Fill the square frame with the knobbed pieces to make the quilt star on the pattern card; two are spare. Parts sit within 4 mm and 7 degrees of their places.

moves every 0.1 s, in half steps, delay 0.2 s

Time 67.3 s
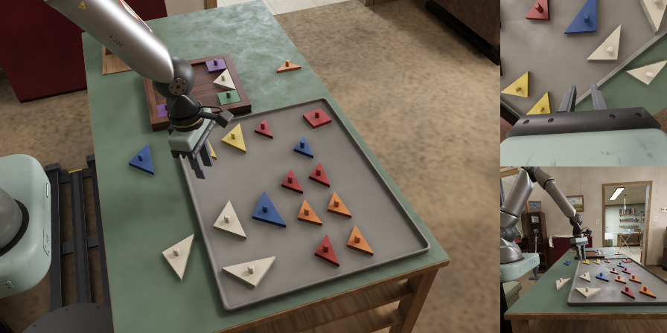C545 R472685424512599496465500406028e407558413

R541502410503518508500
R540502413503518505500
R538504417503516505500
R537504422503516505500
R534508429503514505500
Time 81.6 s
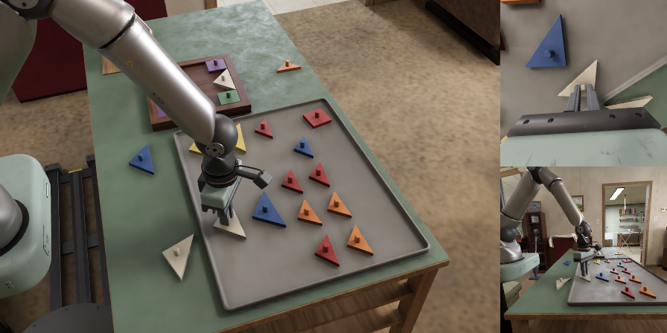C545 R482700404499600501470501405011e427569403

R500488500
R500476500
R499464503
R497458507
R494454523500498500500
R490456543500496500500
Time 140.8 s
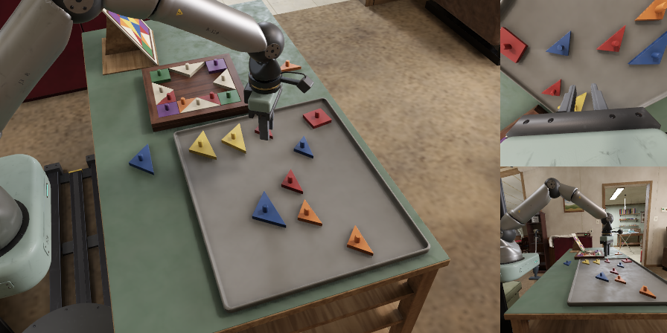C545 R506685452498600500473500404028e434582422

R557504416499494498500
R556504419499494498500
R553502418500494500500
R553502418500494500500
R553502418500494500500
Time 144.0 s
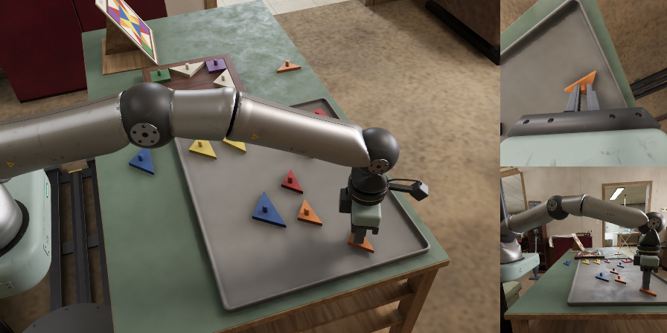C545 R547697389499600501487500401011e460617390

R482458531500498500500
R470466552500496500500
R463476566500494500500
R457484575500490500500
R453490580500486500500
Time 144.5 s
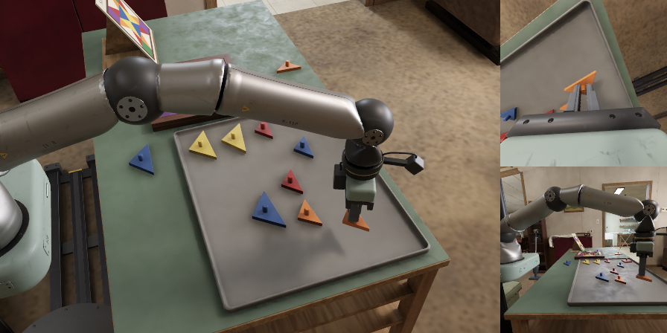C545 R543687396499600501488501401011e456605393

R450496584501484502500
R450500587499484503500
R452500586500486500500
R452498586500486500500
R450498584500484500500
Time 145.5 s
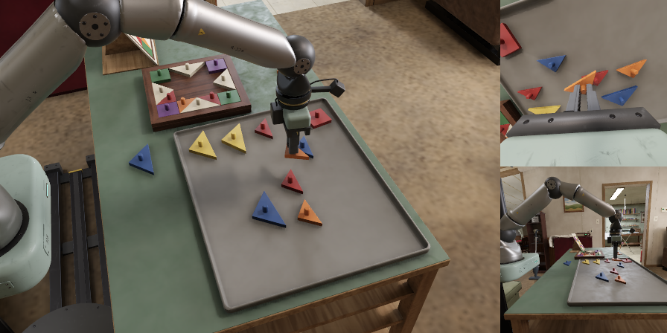C545 R517684442499600500516500401011e440586414

R451496581500486500500
R452496583500486500500
R450498584500484500500
R447496586500484500500
R449496585500484500500
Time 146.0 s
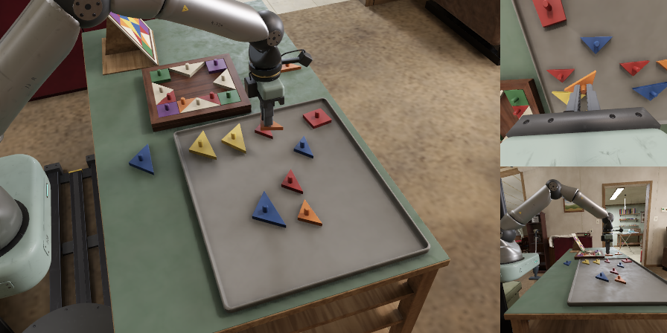C545 R504683465499600500530500405011e434583424

R452498586500484500500
R452502586500484500500
R455502583500486500500
R456500578500486500500
R460500573500488500500
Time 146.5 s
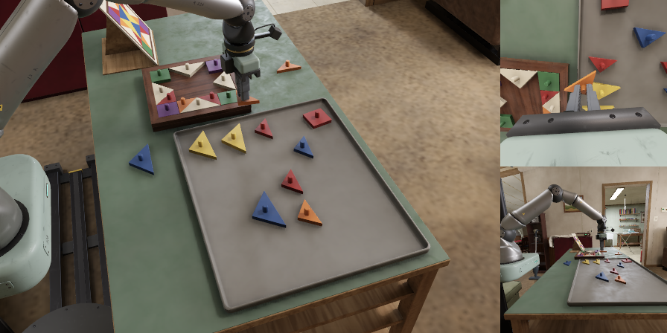C545 R490683489499600500544500410011e428585435

R463502566502490499500
R464504558501494502500
R468508553501496502500
R473514549
R480520538500498500500
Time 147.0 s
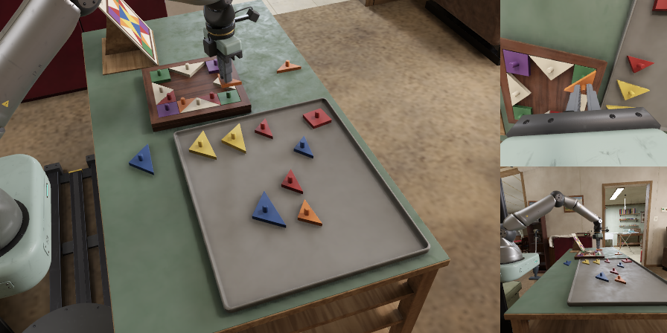C545 R479683508499600500553500415011e425590444

R486526526
R493530514
R495528503
R499522498
R500516500
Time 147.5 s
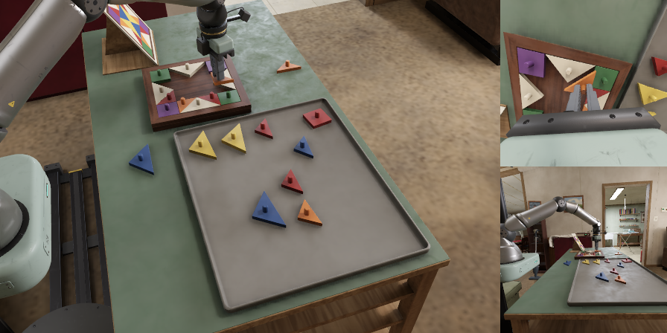C545 R474689517498600499554500416011e424596451

R500510500
hold
hold
hold
hold
hold
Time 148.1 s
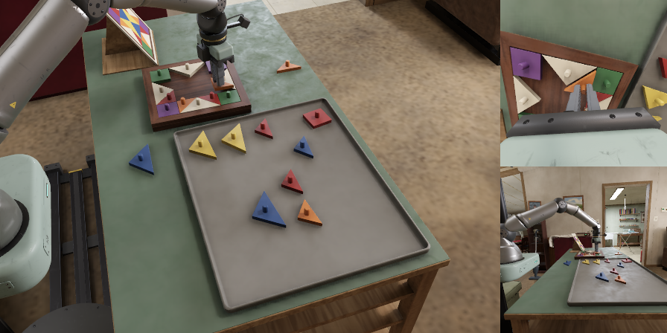C545 R474693517498600500554501416011e424597451

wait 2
R500502500
R500504500
R500506500
R500506500
R501506497
R502508499
R503508501
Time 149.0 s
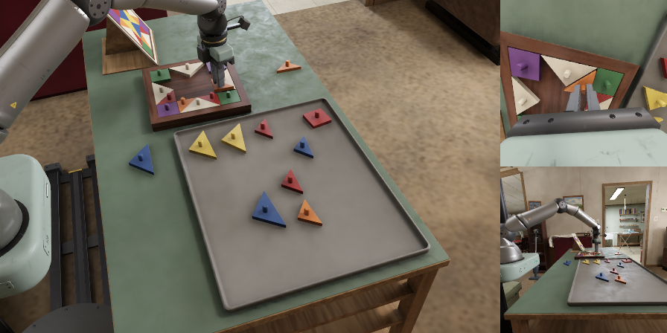C545 R474694517498600500554501416011e424598451

R503506501
R504504499
R506504498
R504506499
R502504499
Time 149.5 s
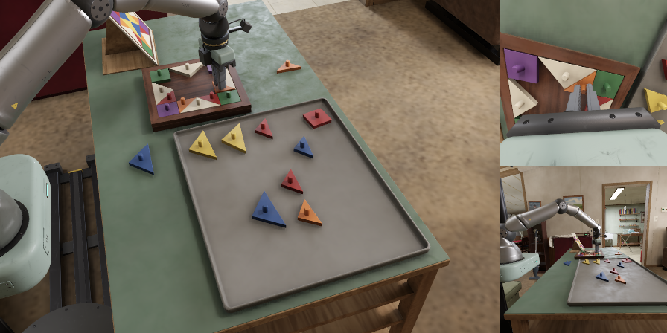C545 R475696517498600500554501416011e425599452

hold
R500502500
R500502500
hold
hold
hold
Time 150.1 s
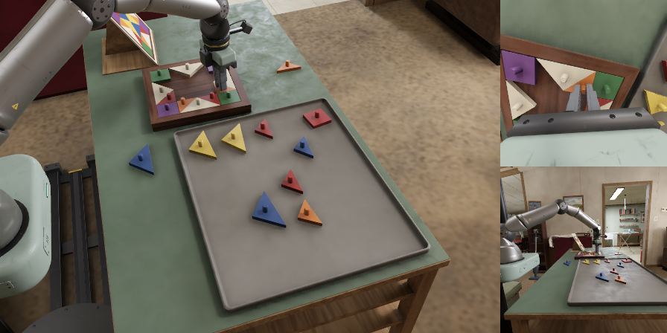C545 R475697517499600500554501416011e425600452

R500502500500502500500
hold
R500500500500500500500
hold
R500502500500500500517
hold
R500500500
hold
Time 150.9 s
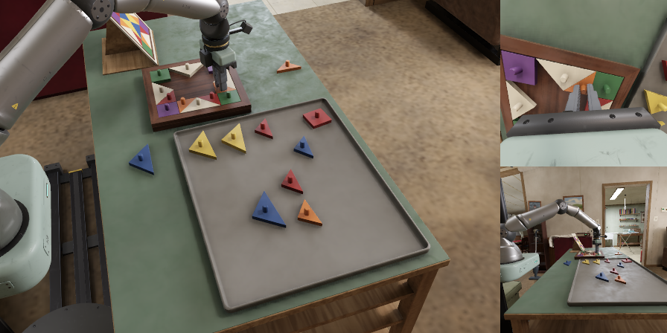C545 R475697517499600500554500416028e425600452

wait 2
R500488500
R499476498
R501464494
R507458488
R515462473500502500500
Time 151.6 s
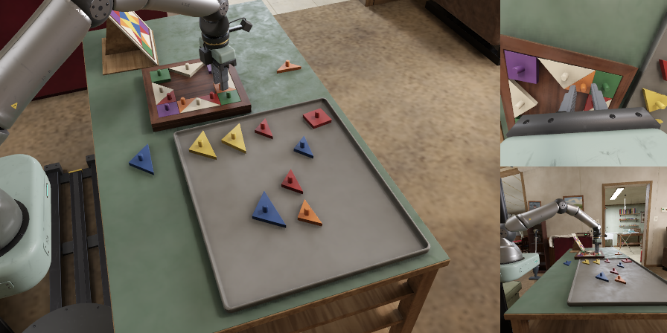C545 R475694516499600500554500416028e425598451

R522470454500504500500
R530480437500508500500
R537488427500512500500
R543494418500516500500
R543498410500518500500
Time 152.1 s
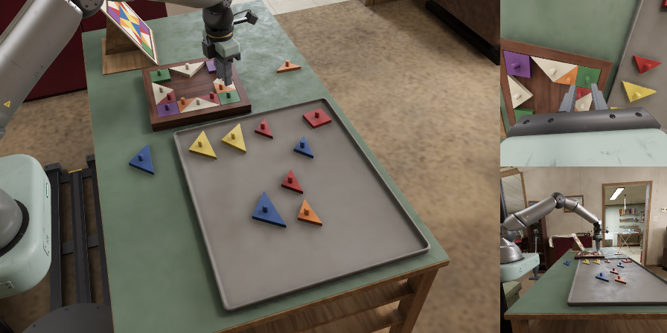C545 R479685507499600500551500414028e425590444

R544498408500518500500
R545500409498516501500
R546500411498516501500e522488454
R546498411500518500500
R545500409500518500500
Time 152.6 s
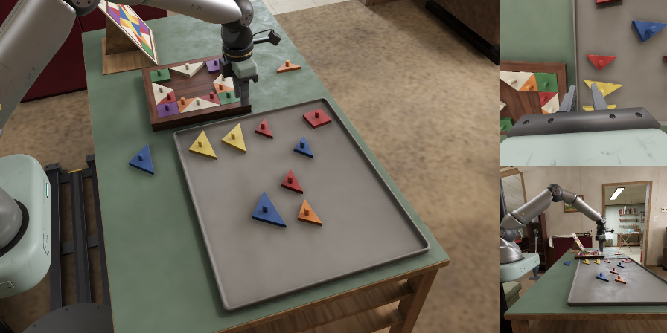C545 R491685482499600500537500407028e429584432

R545502412500518500500
R546504411500518500500
R543504413500516500500
R537504419500516500500
R535504423500516500500
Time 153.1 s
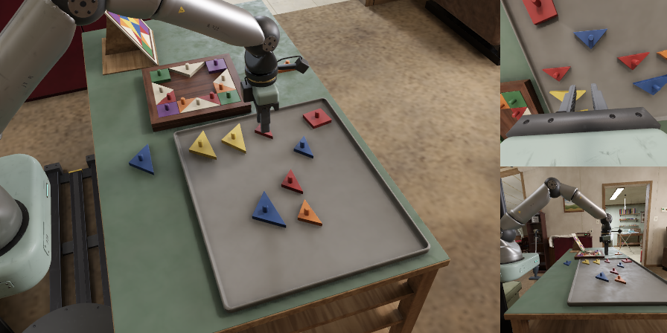C545 R504685458499600500520501402028e434581420

R534508432500514500500
R530514441500510500500
R526522449500508500500
R521528457
R514536471499502498500
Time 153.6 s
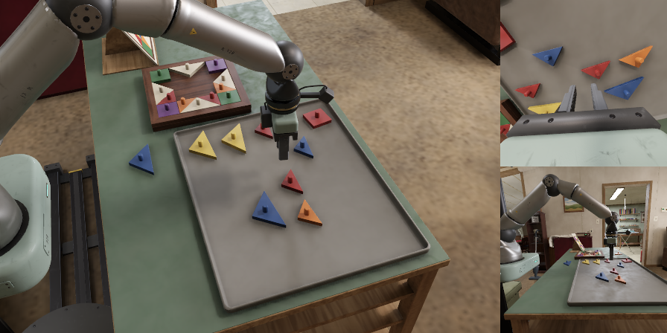C545 R513687438499600501507501400028e439583412

R507538486
R502534496
R500530500
R501524502
R500516500
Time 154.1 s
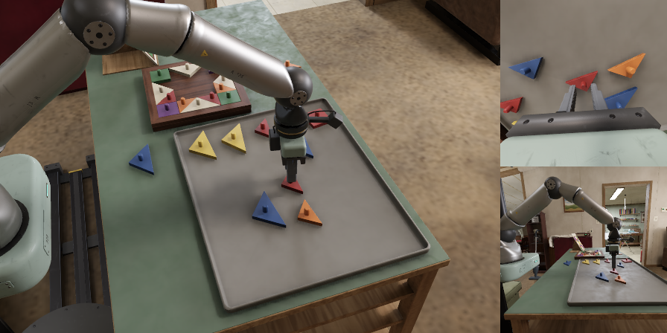C545 R517696431499600501505501400028e444588410

R500508500
hold
hold
R500500500500500500472
hold
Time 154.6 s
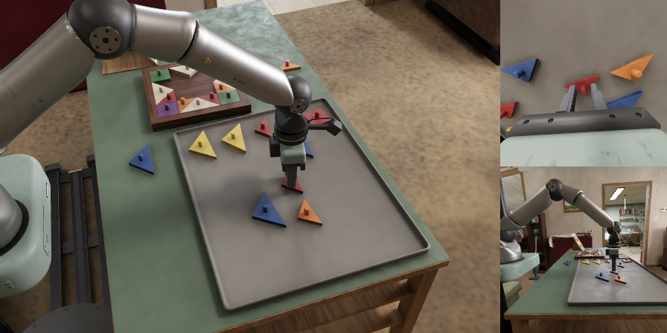C545 R517700431499600500505500400028e445590410

hold
hold
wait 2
R500488500
R500476500
R500464500
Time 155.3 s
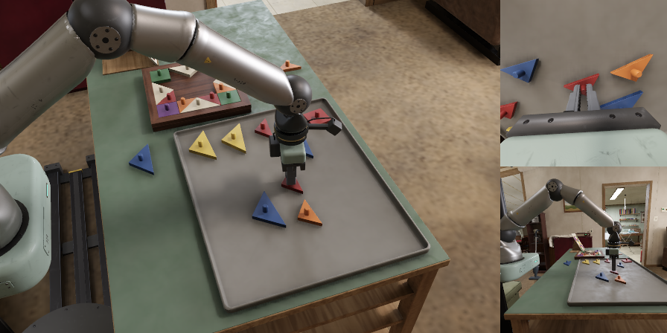C545 R517700431499600500505500400011e445590410

R498458504
R490454517
R476458533498498501500
R463468552498494501500
R451480564501492502500
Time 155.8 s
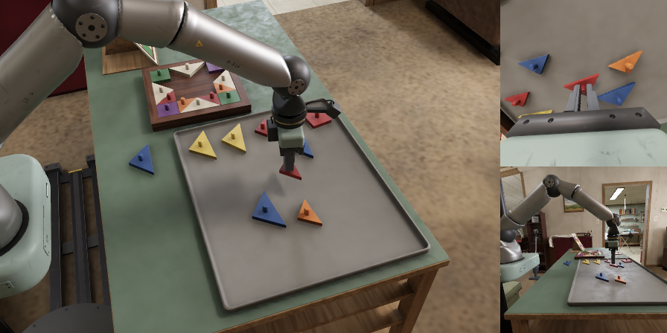C545 R515689433499600500505500400011e441585410

R445488573501488502500
R443492580500484500500
R442496582500482500500
R442498582500482500500
R442498582500482500500
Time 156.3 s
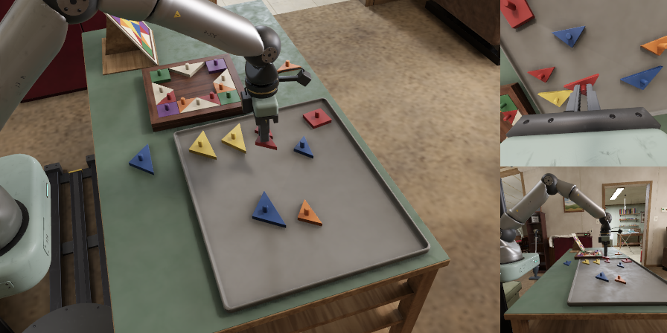C545 R501684453499600500516500401011e433579417

R440496583500482500500
R441496581500482500500
R443498580500482500500
R445498580501482502500
R445498580501482502500
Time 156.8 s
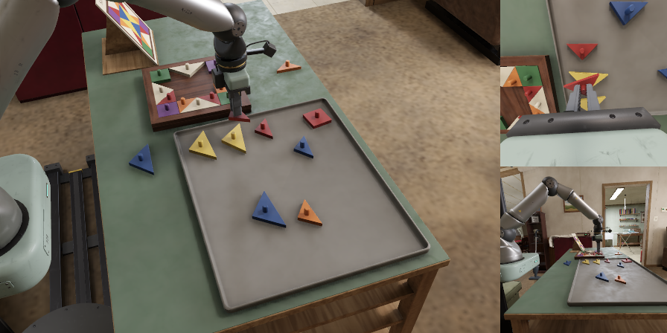C545 R485684475499600500533500406011e426577427

R444500578500482500500
R443500577500482500500
R443498580500482500500
R442496582500482500500
R442498582500482500500
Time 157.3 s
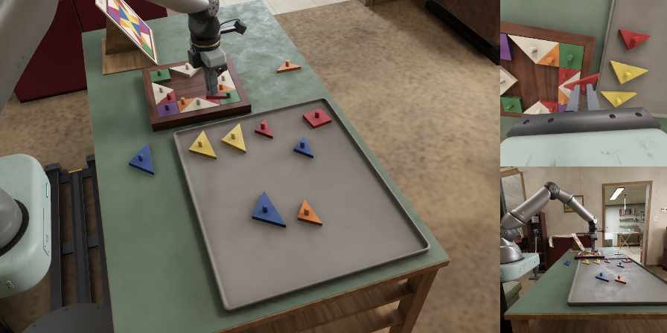C545 R470683497498600500549500413011e420578437

R445500580502482499500
R447500575502482499500
R446502567500484500500
R452504561500488500500
R459506557500492500500
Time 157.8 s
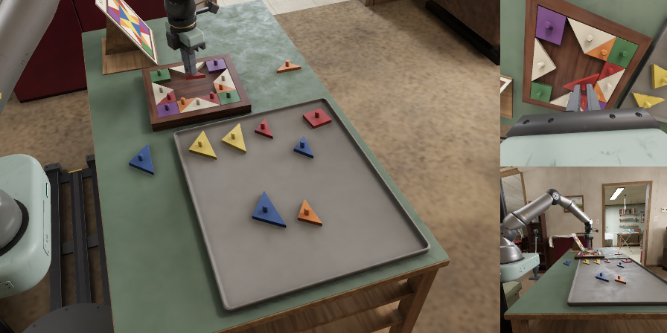C545 R454683519499600500563500422011e415584448

R463506552500494500500
R464510546
R471518536502498499500
R482526527
R492530513
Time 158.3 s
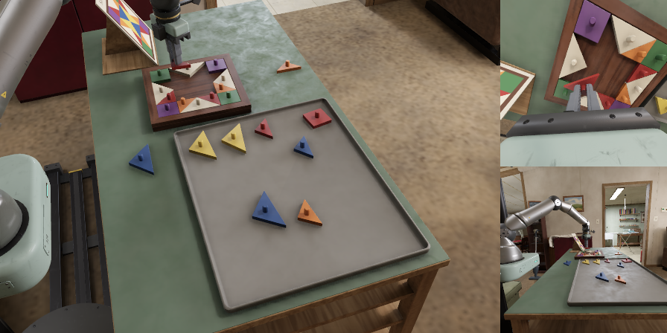C545 R443685533499600499568500427011e410590457

R496528505
R500522500
R502518499
hold
hold
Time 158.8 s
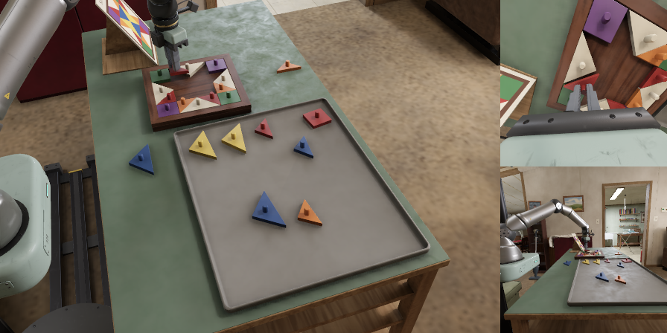C545 R442692536499600500568500427011e410595460

hold
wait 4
R501502502498498501500
R498502501498496501500
R500504500500496500500
R500504500
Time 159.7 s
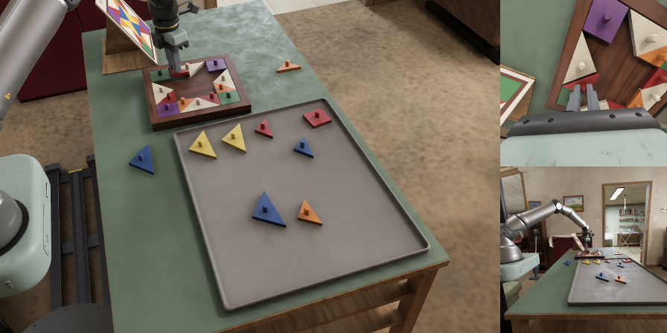C545 R442693536499600499569500427011e410596461

R500506500500498500500
R498506501
R498506501
R498506501
R498506501
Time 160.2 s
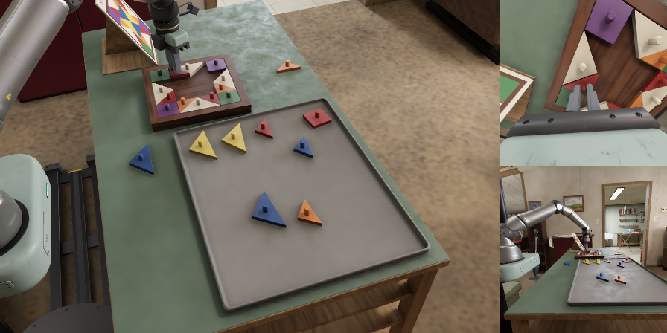C545 R442694536499600499570500429011e410597461

R498506501
R497506502
R497504502
R499502503
R501502502
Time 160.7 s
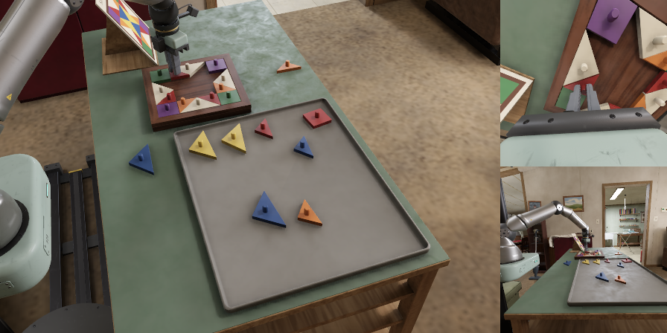C545 R441696537499600499570500429011e410598461

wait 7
R500502500
hold
R500502500500500500517
hold
hold
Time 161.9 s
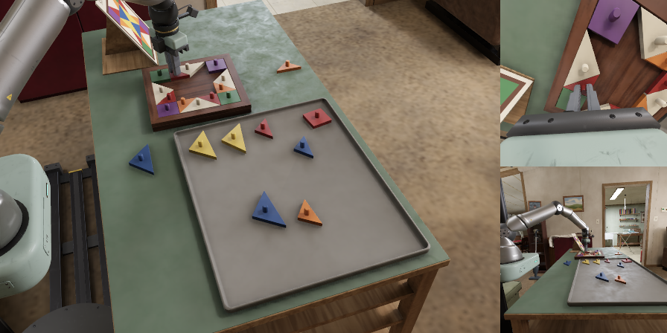C545 R441696537499600499570500429011e410598462

hold
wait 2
R500488500
R500474500
R502464496
R508462490
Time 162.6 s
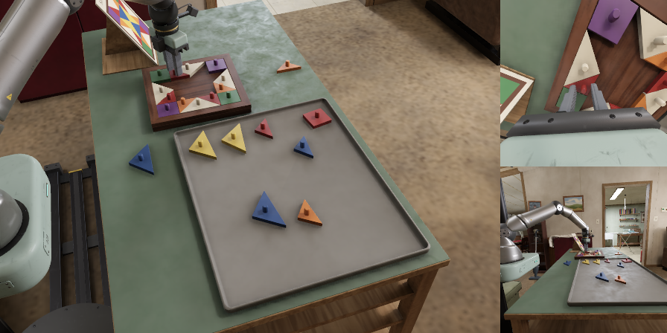C545 R441695537499600499570500429028e410598462

R518464473500504500500
R529470457500506500500
R539478443500512500500
R545486434500518500500
R547494427500526500500
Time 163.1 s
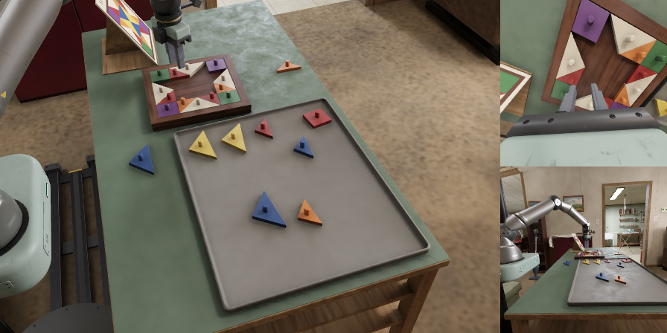C545 R446686530499600500568500427028e411590456

R548498424498532501500
R546500425498534501500
R546500425500534500500
R545500427500534500500
R546500428500534500500
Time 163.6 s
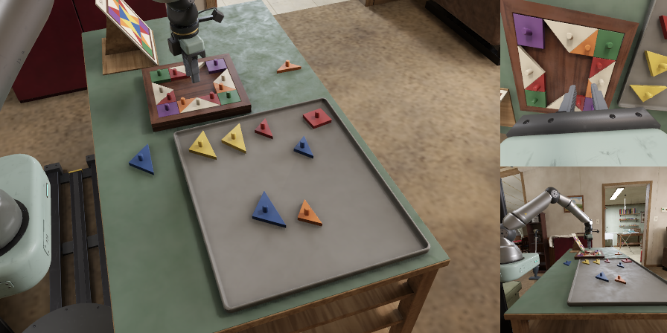C545 R459684509499600500545500411028e414581446

R548500432500534500500
R550500430500534500500
R550504428500534500500
R547504427500532500500
R544502429498532501500
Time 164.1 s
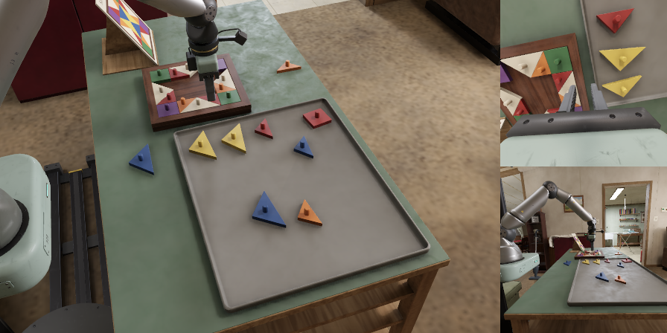C545 R472685490499600501514501401028e417576437

R545502431500534500500
R545502431500534500500
R546500428500534500500
R546500428500534500500
R547500427500534500500
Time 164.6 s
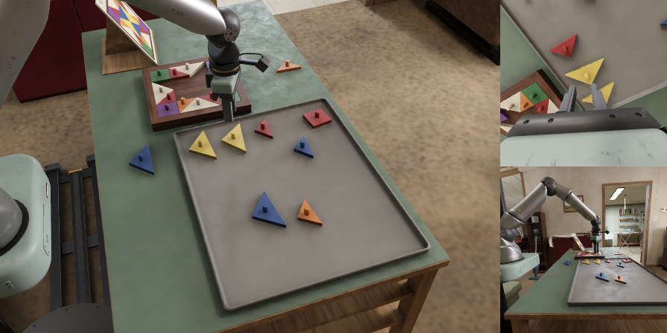C545 R484685470499600501482501402028e422575430

R547502430500532500500
R548502432500534500500
R547500430500534500500
R547500427500534500500
R546500425500534500500
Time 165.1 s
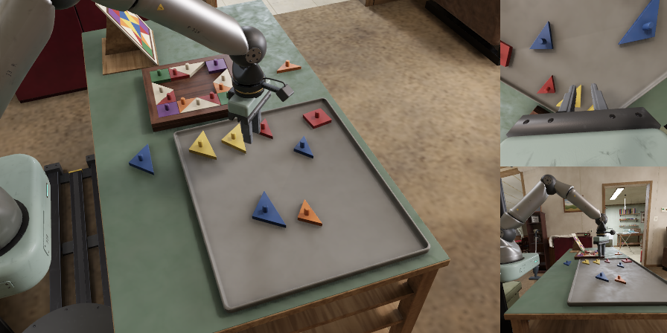C545 R497685450499600501451501413028e427576424

R545500427498534501500
R543500428499534498500
R543502428499532498500
R544500429500532500500
R544504432500530500500
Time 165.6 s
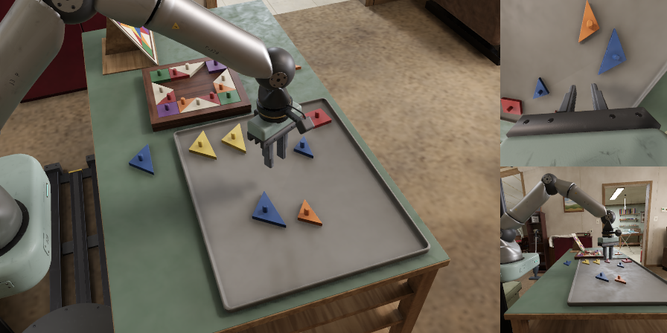C545 R510685430500600501425501433028e433579418

R540508437500522500500
R536514442500516500500
R531522453500512500500
R525530462500508500500
R517536474
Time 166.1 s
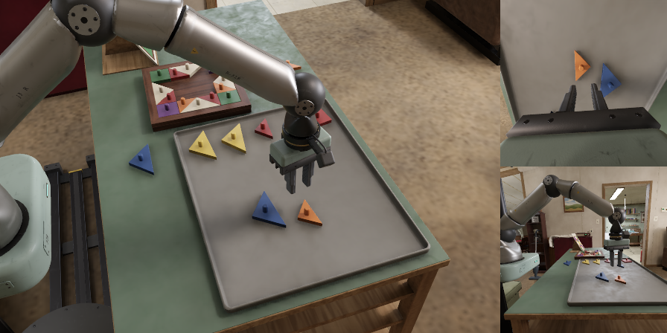C545 R521688413499600501413500452028e441585411

R509540484
R504536495
R503530501
R499522503
R500516500
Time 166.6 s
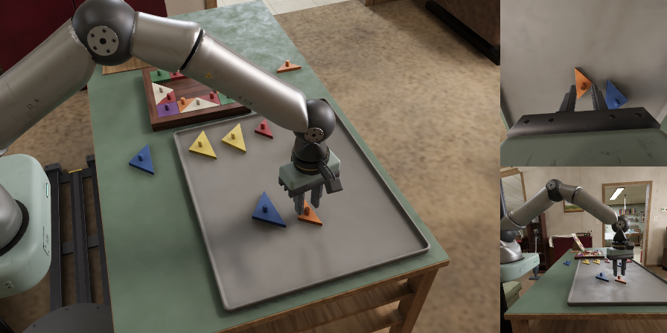C545 R524697408499600501411500454028e446592408

R500508500
hold
hold
R500500500500500500472
hold
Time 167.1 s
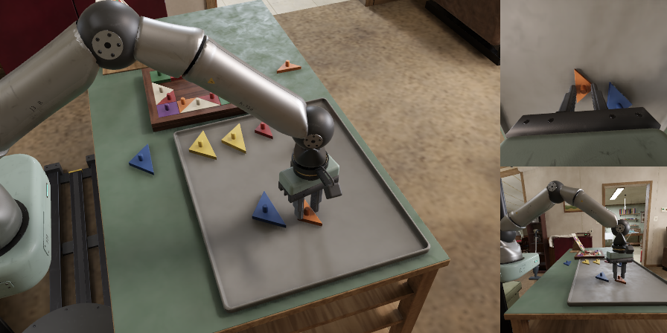C545 R524700408500600501411500454028e447593409

hold
hold
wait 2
R500488500
R502474499
R503462501
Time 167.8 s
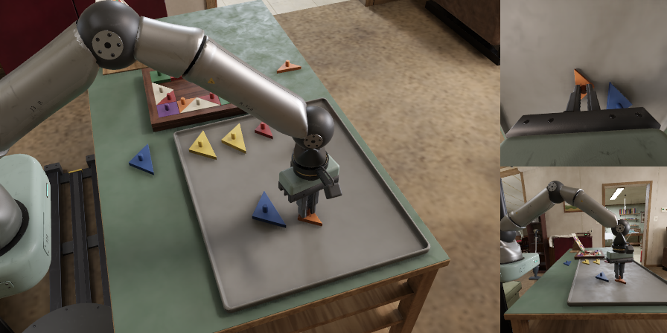C545 R524700408499600501411500454011e447593409

R501458504
R491454518500498500500
R483456536500496500500
R472466555500488500500
R466476568500480500500
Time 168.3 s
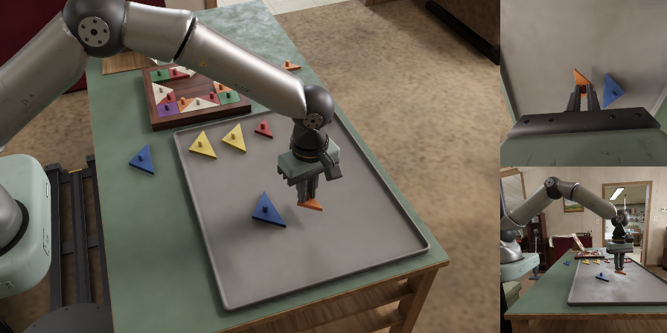C545 R523689410500600502412501453011e444588409

R464484572500474500500
R465492569498468501500
R466496564498466501500
R468498563500466500500
R469498562501466502500
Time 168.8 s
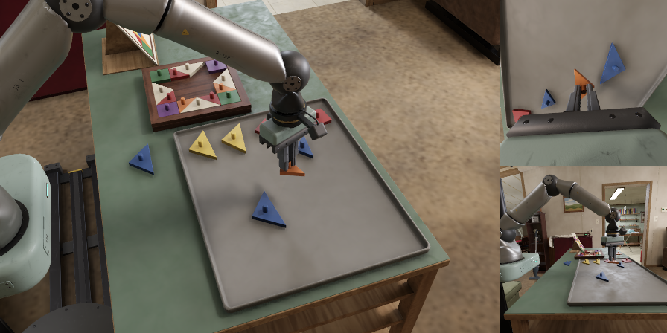C545 R514684429500600501425500434011e436581416

R472498562501466502500
R472498562500466500500
R472498562500466500500
R470498563500466500500
R469500564500466500500
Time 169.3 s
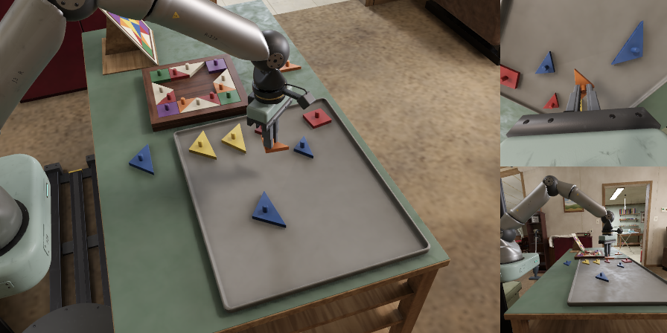C545 R506684446499600501451500413011e432579421

R466498564500466500500
R468498563502466499500
R468500563500466500500
R469502564500466500500
R470502563500466500500
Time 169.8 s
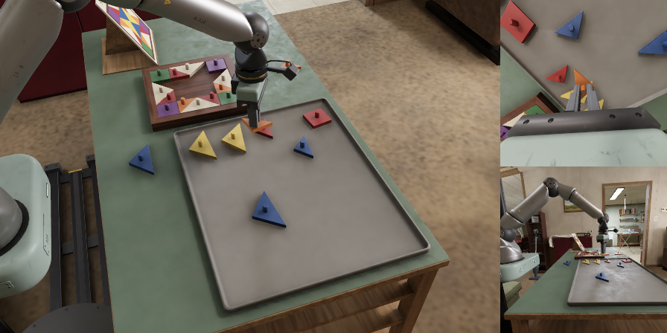C545 R497683463499600501481500402011e428578426

R469500562500466500500
R469500564501466502500
R469500564501466502500
R471500561500466500500
R473496559500466500500
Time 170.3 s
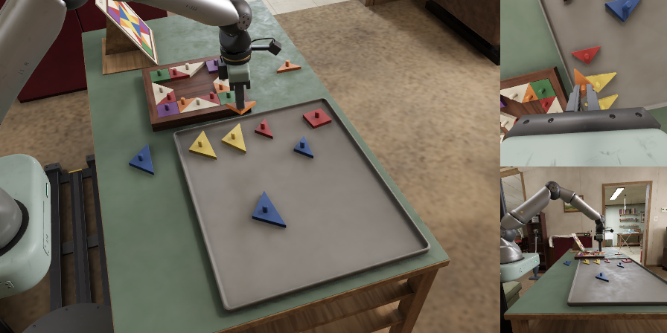C545 R488684481498600500514500401011e426580432

R471498561500466500500
R470500563502466499500
R469498564502466499500
R469498564500466500500
R470500563500466500500
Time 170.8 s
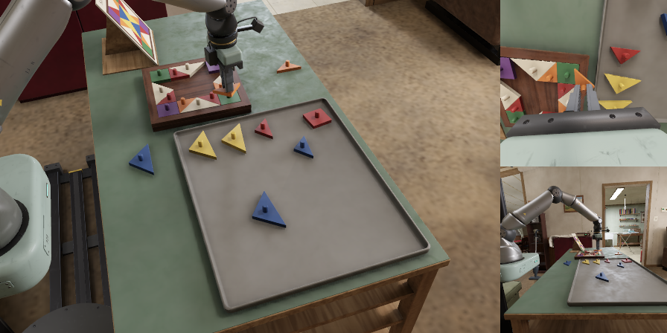C545 R480683498499600500546501411011e424584439

R470500563500466500500
R469500562500466500500
R469498562500466500500
R469500564500468500500
R467502566500468500500
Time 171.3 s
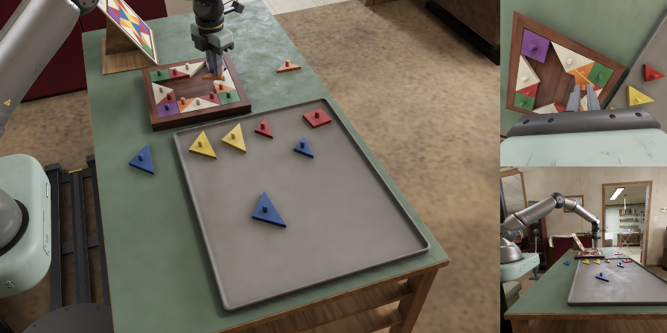C545 R472683516499600499572500431011e423590447

R466504564502472499500
R470508559502478499500
R472512555500486500500
R475516548500492500500
R481522537500496500500
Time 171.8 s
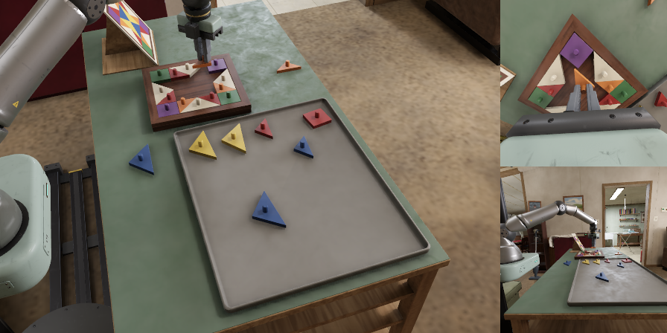C545 R463684533499600499587500451011e420600456

R489528527500498500500
R497532514
R499528503
R500522500
R500516500
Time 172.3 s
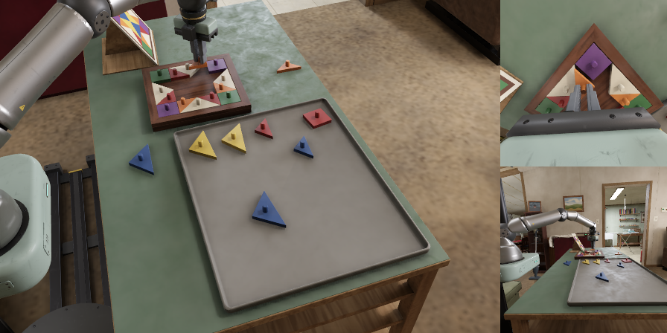C545 R460691540499600499589500454011e418611463

R500508500
hold
hold
hold
R500500500
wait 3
R500500500500498500500
R500502500
